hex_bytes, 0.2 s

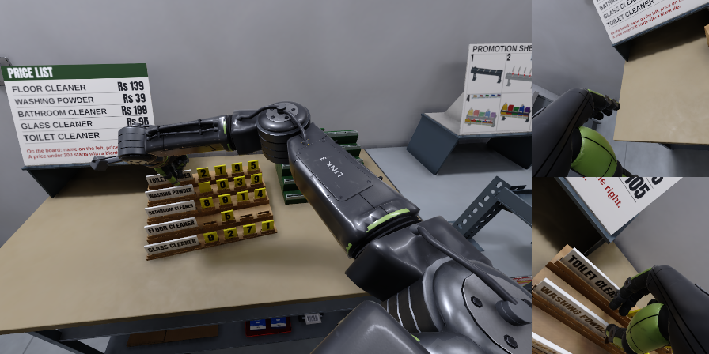R -264 419 489, 16 98 10, -25 -6 97, 17, tips 15 31 124, 24 63 125, 7 63 126, -10 41 66, -21 39 59. L -473 234 100, 0 100 0, 59 0 -81, 96, tips 15 12 123, 21 -106 124, 4 -106 125, -13 -107 122, -28 -104 102. Base. Head -36 40. Camera 569, 0 64 76, 100 0 0

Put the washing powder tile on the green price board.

9038007E38078187F4D27800800800800800800800800800800800800800800800800800800800800800000800800800800800800800800800800800800800800800800800800800800
